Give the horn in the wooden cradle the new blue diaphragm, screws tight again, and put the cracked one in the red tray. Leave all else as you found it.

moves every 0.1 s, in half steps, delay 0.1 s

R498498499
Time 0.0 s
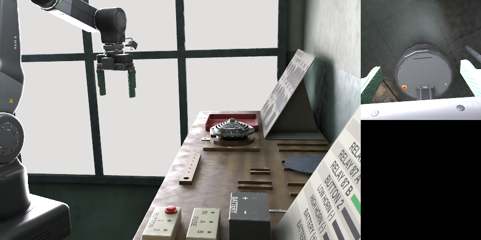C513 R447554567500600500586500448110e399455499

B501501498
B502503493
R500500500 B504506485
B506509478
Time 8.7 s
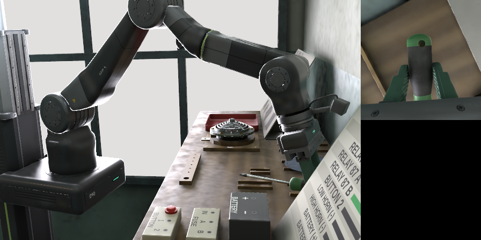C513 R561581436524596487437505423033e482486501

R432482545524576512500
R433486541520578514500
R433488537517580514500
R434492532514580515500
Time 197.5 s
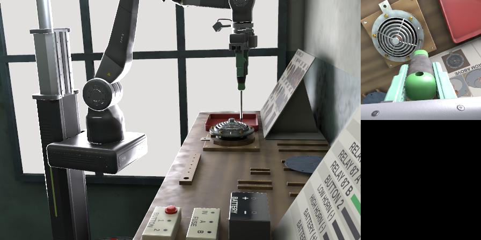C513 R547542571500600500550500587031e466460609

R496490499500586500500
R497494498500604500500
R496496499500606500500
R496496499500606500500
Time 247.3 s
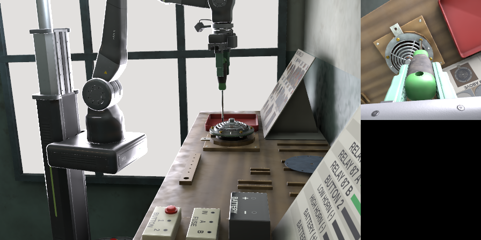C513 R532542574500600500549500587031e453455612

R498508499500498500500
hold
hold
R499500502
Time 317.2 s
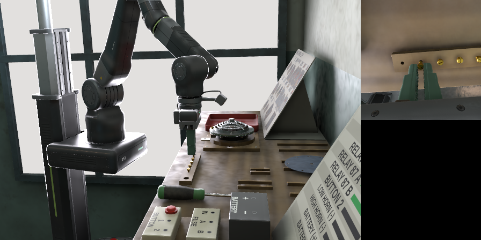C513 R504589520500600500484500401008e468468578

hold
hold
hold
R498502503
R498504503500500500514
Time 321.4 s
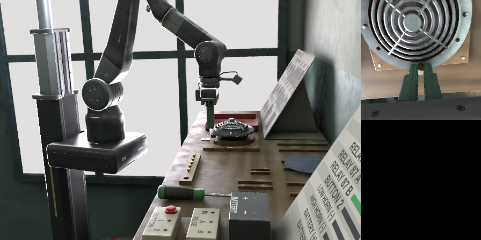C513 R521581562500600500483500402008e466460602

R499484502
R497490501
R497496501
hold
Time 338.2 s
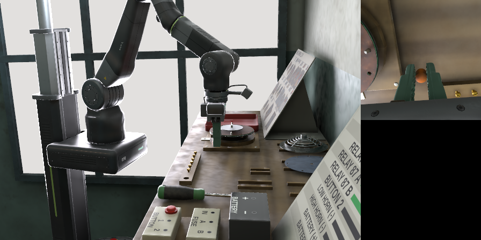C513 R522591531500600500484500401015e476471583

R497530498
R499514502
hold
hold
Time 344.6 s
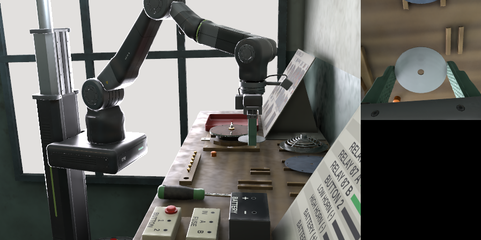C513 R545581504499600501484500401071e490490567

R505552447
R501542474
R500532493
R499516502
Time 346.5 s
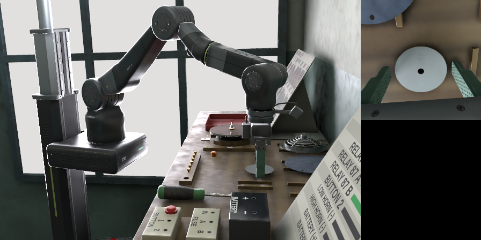C513 R547594494500600500484500401086e494499561

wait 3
R496496502
hold
R499498502
hold
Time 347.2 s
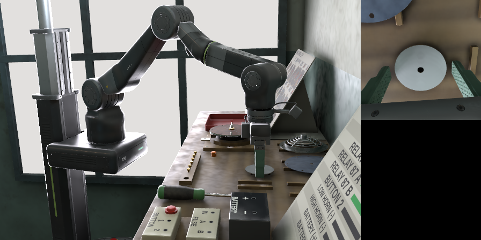C513 R546594494500600500484500401086e493499561

hold
R499486504
R499470509498500499460
R496450534498500499460
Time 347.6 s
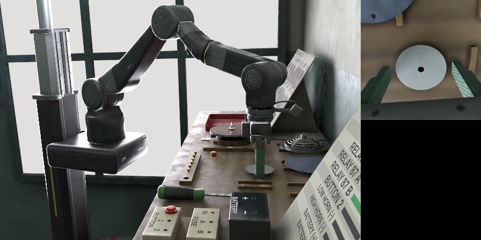C513 R547591494500600500484500401086e493497562

R492438565500500500460
R488438591
R486448605
R485464609502500501468
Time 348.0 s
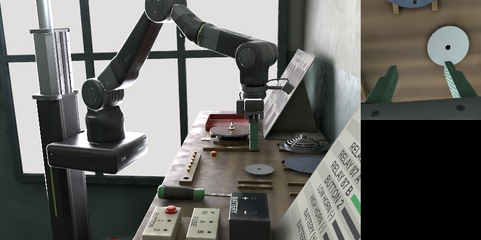C513 R544578512500600499484499401046e486482575

R484478611
R484486615
R484490618
R481494618
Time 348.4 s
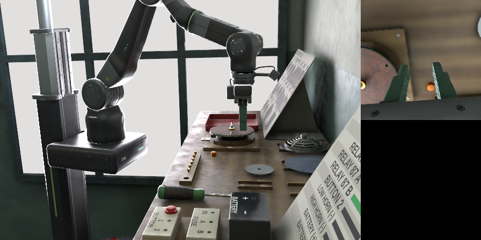C513 R541575537500600499484499401033e479470590

R479498614
R482500597
R486502573
R493506539
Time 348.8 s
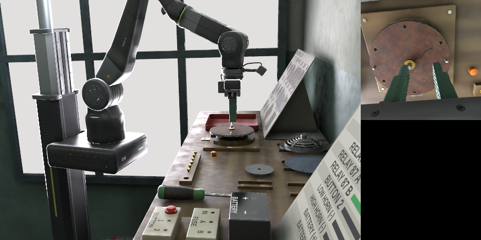C513 R537575559500600499484499401033e473464601

R496508512
R499506502
R497502501
hold
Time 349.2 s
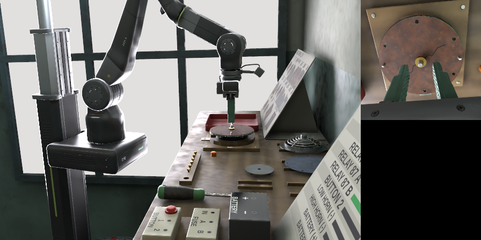C513 R537577560500600500484500401033e474464601

hold
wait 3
R498500499
hold
hold
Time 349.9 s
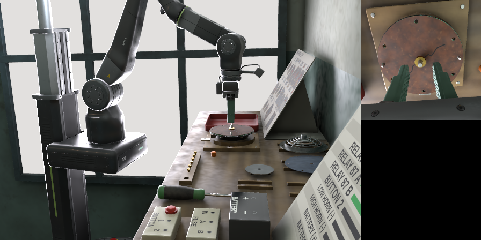C513 R537577560500600500484500401033e474464601

hold
R499514502
R502530501
R502530501
R501520503498500499480
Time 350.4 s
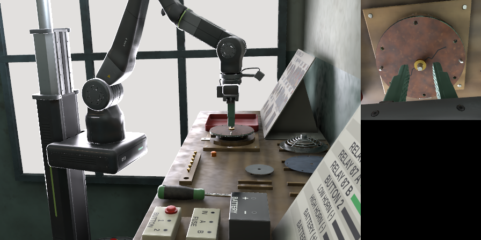C513 R537581560500600500484500401033e477466600

hold
hold
hold
R498500499
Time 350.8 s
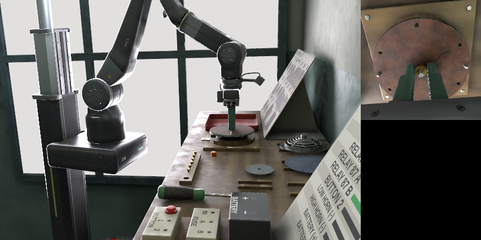C513 R538583560500600499484499401017e477466600

hold
R497498501500500500495
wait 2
R499484502
R499468502
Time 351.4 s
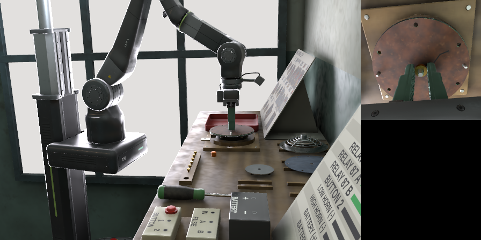C513 R537582560500600499484499401017e476466600

R499460502
R498460496
R492472470
R487488438
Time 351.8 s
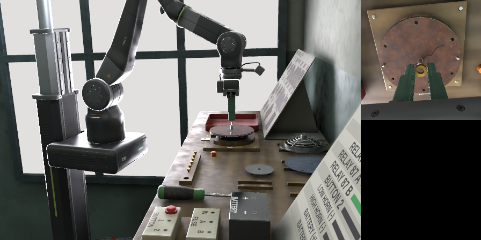C513 R537574557500600499484499401017e473464600

R482502410
R477516399
R477542406
R482566424
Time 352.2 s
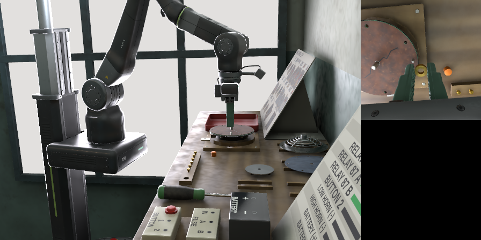C513 R533579537500600500484500401017e476469589

R488568448
R492560470
R494546488
R497534501
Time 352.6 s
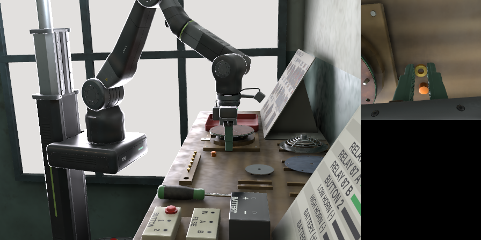C513 R531592528500600500484500401017e482475581

R498518503
hold
hold
hold
R499498502500500500514
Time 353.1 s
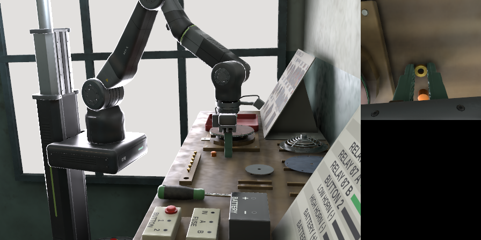C513 R531595529500600500484499401017e483476581

hold
hold
hold
hold
hold
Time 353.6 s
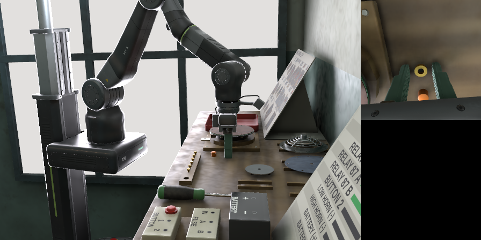C513 R531595529500600500484500401031e483476580

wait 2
R499482502
R499464504500500500491
R504442519
R508426537
R512422560
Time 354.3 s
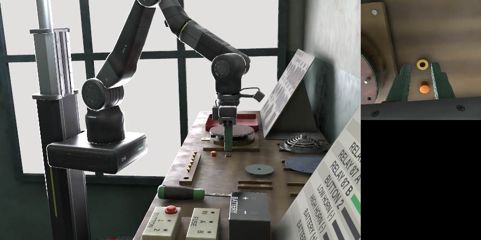C513 R532585531500600500484500401022e478471586

R514434578
R519462591
R522488595
R517500585
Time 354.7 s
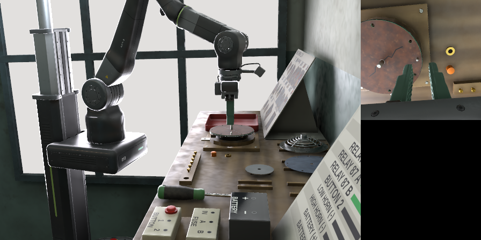C513 R536574549500600499484499401022e474465598

R509504565
R503508534501500498500
R500512510
R499508502
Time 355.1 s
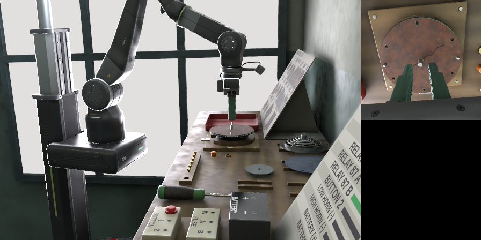C513 R538575560500600499484499401022e474464601

R497502501
hold
hold
R496510499
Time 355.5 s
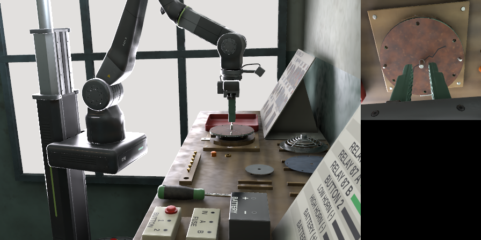C513 R538576560500600500484500401022e474464601

R493522500
R494522501
R497516501500500500478
R499508502
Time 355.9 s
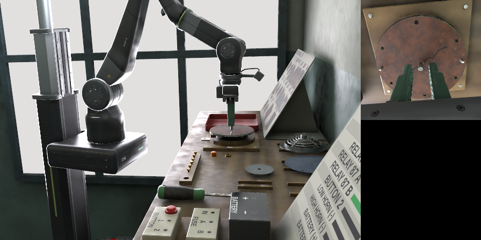C513 R537580560500600500484500401022e476465600

hold
hold
hold
hold
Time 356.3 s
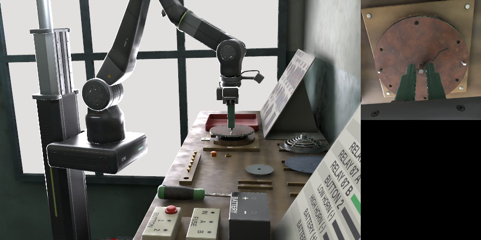C513 R537581560500600500484500401007e476466600

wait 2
R498494499
R498486499
R497484501
R497484501500498500500
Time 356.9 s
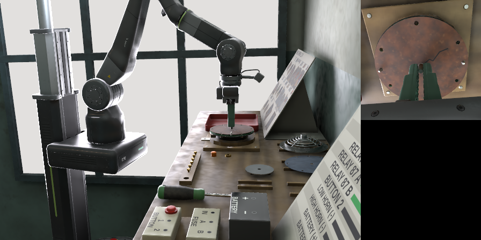C513 R537580560500600500484500401006e475465600

R499488502500486500500
R499494502500472500500
R499498502500468500500
R497500501500470500500
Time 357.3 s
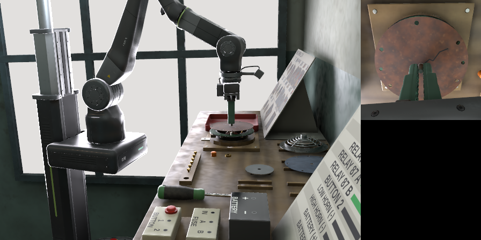C513 R537578560500600500498500400006e474465601

R497504501500480500500
R499508502
R499510502
R500510500498500499524
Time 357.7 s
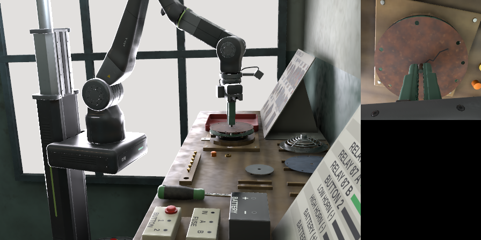C513 R537580560500600500510500401006e475465600

hold
hold
hold
hold
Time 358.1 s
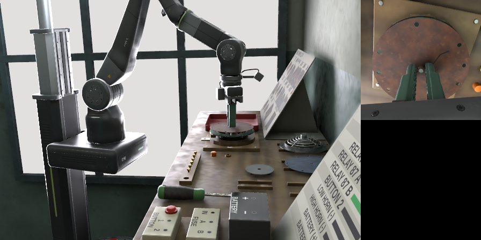C513 R537581560500600499510499401030e476465600

hold
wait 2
R497484501
R495468504506504499500
R488466511528516495500
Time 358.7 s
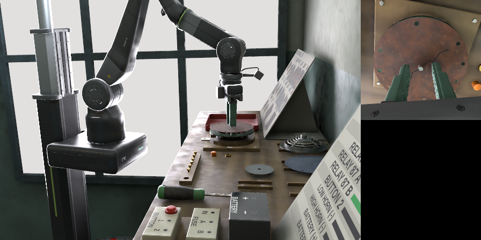C513 R537577560501600501509501400030e474464601

R476472517551530489500
R466474518561542482500
R459472520563550476500
R459472520561556472500
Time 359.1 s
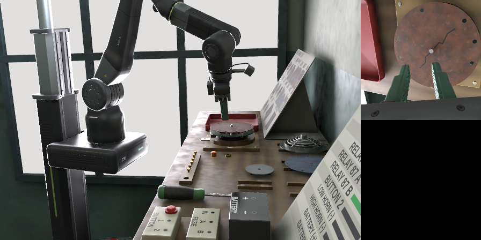C513 R530572564519590539483542411030e465462593

R463476518555560470500
R470482511547566467500
R475488505542570468500
R476498500535574471500
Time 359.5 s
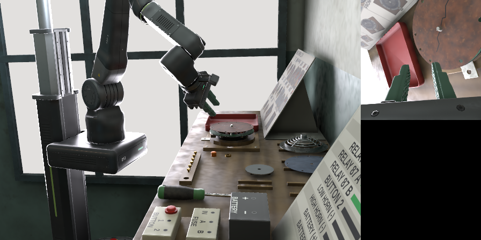C513 R524568566561563548462577448030e453459589

R477508498529576472500
R473516496524578475500
R473524493519580479500
R480526491516572484500
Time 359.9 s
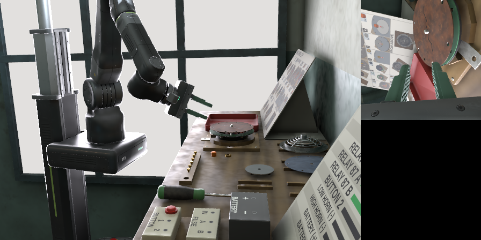C513 R518571565590542511459591489030e446458586

R486524488512560489500
R497524491506538495500
R506522495501516498500
R507512497
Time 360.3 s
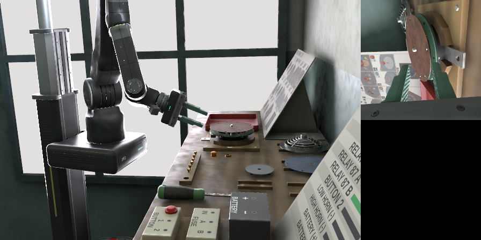C513 R517577563591538485463593506030e450462579

hold
hold
R501500503
hold
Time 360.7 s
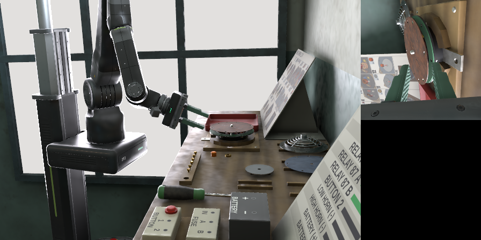C513 R517577563592537485463593506030e450462578

R506502502
R514504500
R518506498
R517502497
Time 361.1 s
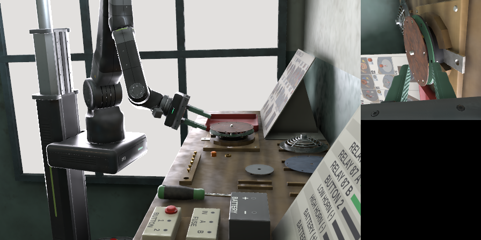C513 R520578563591538485463593506030e453463577

R511500498
R507500500
R506498499
R503494499499500497500
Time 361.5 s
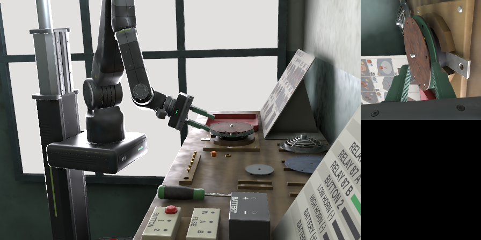C513 R522578562592537485463593506030e454464577

R502492501500500493500
R504494501500500490500
R507496500499500487500
R509496501497500486500
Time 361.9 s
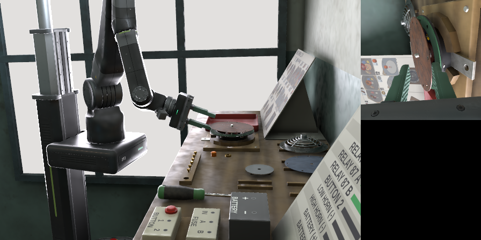C513 R523577562594531485470595505030e455466573

R510496500497500486500
R510496500497500486500
R507494500497500486500
R502494501497500486500
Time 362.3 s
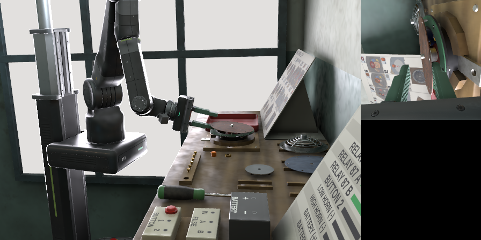C513 R525576561597521485480598504030e459471567

R497494501498500489470
hold
hold
hold
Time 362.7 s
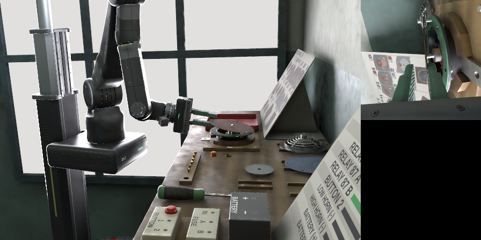C513 R525576561597516484484599503001e460473564

hold
hold
hold
hold
R501476503
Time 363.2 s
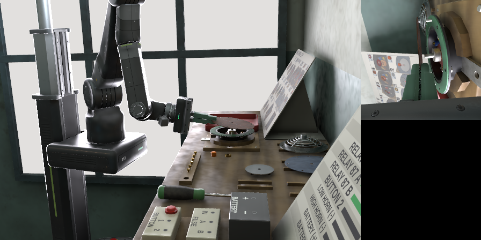C513 R525576561597516485484599503001e460473564

R501456506500498500500
R502464521499486502500
R505482538502472504500
R510490556503468507500
